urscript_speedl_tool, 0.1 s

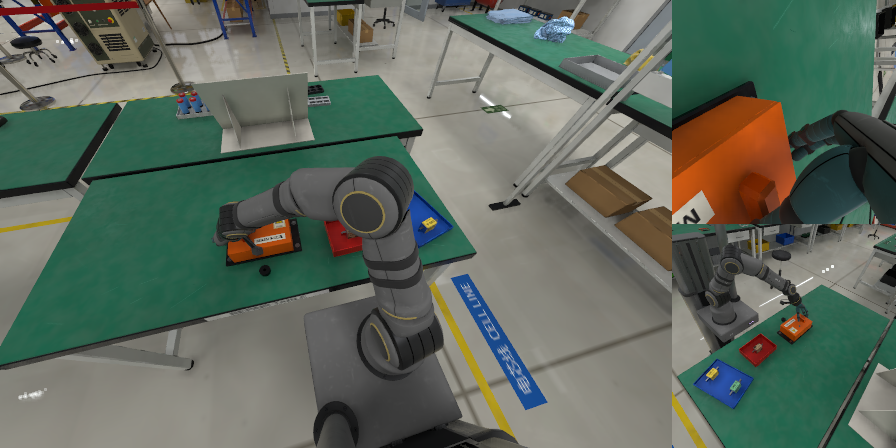R -290 560 358, 6 80 60, -94 26 -24, 80, tips 13 -7 104, 18 87 105, 3 85 105. Base. Head -14 54. Camera 622, 0 81 58, 100 0 0

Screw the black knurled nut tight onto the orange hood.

speedl(in_tool([-0.045, -0.033, -0.086, -0.01, 0.04, -0.01]), a=5)
rq_move(10)
set_thumb([-0.001, 0.021, 0.003])
set_index([0.000, 0.000, 0.000])
set_middle([0.000, -0.018, 0.000])
set_base([0.000, 0.000, 0.00])
set_head([0.00, 0.00])
